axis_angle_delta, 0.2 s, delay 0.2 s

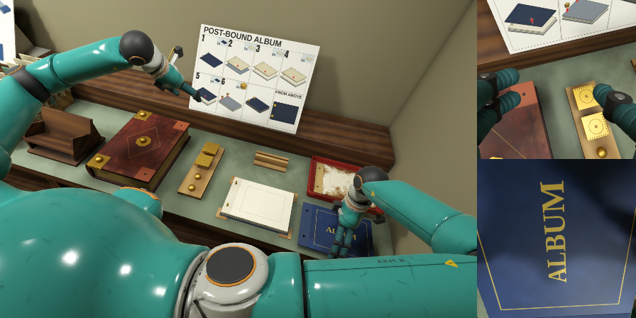R 375 -468 15, -2 -1 -100, -100 0 2, 126, tips 0 -82 141, 12 81 142, -12 82 142. L 560 71 243, 59 -18 -79, -30 -95 0, 66, tips 0 42 145, 12 -41 147, -12 -41 146. Base. Camera -59 -245 676, 68 14 -72, 28 -96 7

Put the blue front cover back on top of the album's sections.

right position: 0.0 0.0 2.5; rotation: 0.21 0.97 0.13 0.1; thumb: 0.0 1.9 0.7; index: 0.0 -1.6 0.6; middle: 0.0 -1.6 0.6
left position: 0.0 0.0 0.0; gripper: 6.6; thumb: 0.0 0.0 0.0; index: 0.0 0.0 0.0; middle: 0.0 0.0 0.0
base: 0.0 0.0 0.0
